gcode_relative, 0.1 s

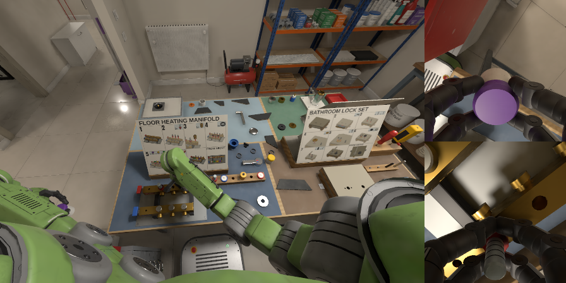R 395 105 89, 0 0 -100, 63 78 0, 0, tips 19 -3 145, 18 6 146, -18 5 146, -18 -4 147. L 300 558 201, 0 0 -100, 86 51 0, 21, tips 18 19 145, 18 -18 145, -18 -17 145, -18 18 145. Base. Head -6 54. Camera 105 -5 844, 58 -6 -81, -10 -99 0

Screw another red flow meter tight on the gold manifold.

T1 G91 G1 X0.0 Y0.0 Z0.0 A0.0 B0.1 C-10.6 S0.0
T2 G91 G1 X0.0 Y0.0 Z0.0 A0.0 B0.0 C0.0 S6.6
T2 M100 (index) 0.0 0.0 -1.0
T2 M100 (middle) 0.0 0.0 -1.0
